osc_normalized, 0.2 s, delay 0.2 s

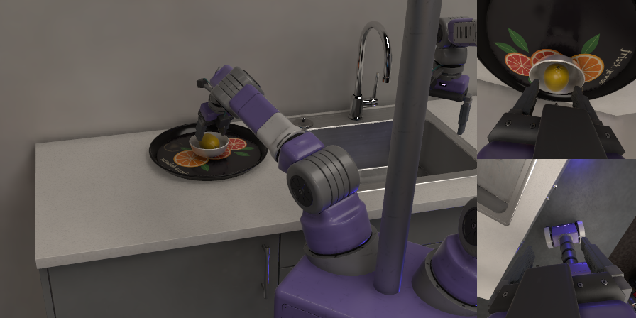R 427 51 285, 0 0 -100, 0 -100 0, 94. L 453 715 82, 23 40 -89, -87 50 0, 66. Camera -1085 -285 984, 76 45 -48, 51 -86 0

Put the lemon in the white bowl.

[0.000, 0.000, 0.000, 0.000, 0.000, 0.000, -1.00, -0.058, -0.081, 0.180, -0.007, 0.003, 0.001, -0.61]
